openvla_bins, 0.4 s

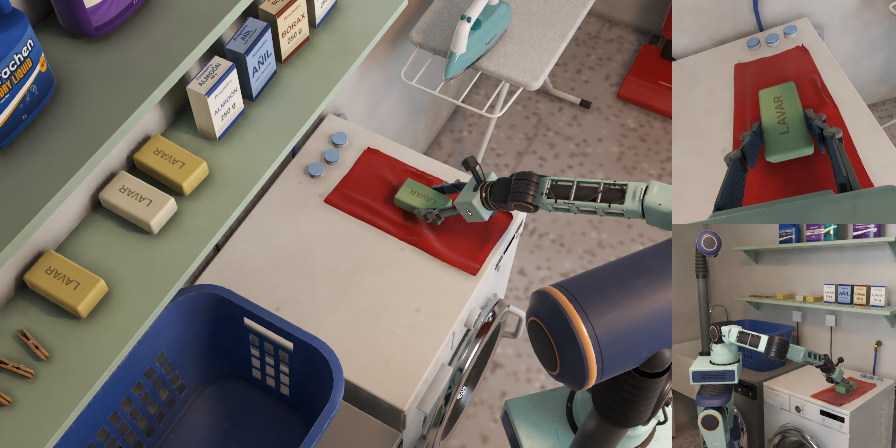R 219 -51 1924, -59 5 81, 55 -71 44, 65. Camera 2478, -4 -55 -83

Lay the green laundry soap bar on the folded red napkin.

129 131 132 128 128 128 93
